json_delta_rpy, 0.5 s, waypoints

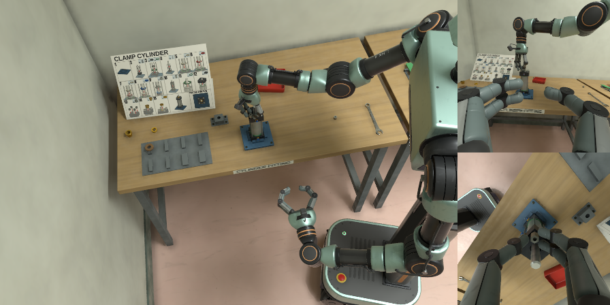R 630 -224 1044, 0 -1 -100, 91 -42 0, 14, tips 0 -17 146, 12 15 147, -12 15 146. L 422 94 1081, 37 -92 11, -93 -37 0, 29, tips 0 24 129, 12 -23 131, -12 -23 131. Base. Camera 395 754 2317, 19 -52 -84, -97 -21 -9

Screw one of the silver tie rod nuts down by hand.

{"right": {"position": {"x": -1.6, "y": -1.6, "z": 0.8}, "rotation": {"roll": 0.0, "pitch": 0.1, "yaw": 47.2}, "thumb": {"thumb_x": 0.0, "thumb_y": 0.9, "thumb_z": -0.1}, "index": {"index_x": 0.0, "index_y": 0.2, "index_z": 0.0}, "middle": {"middle_x": 0.0, "middle_y": 0.2, "middle_z": 0.0}}, "left": {"position": {"x": 0.3, "y": 0.0, "z": -0.1}, "thumb": {"thumb_x": 0.0, "thumb_y": 0.1, "thumb_z": 0.0}, "index": {"index_x": 0.0, "index_y": 0.6, "index_z": 0.2}, "middle": {"middle_x": 0.0, "middle_y": 0.1, "middle_z": -0.4}}, "base": {"forward": -0.1, "left": 0.0, "turn_left": 0.0}}
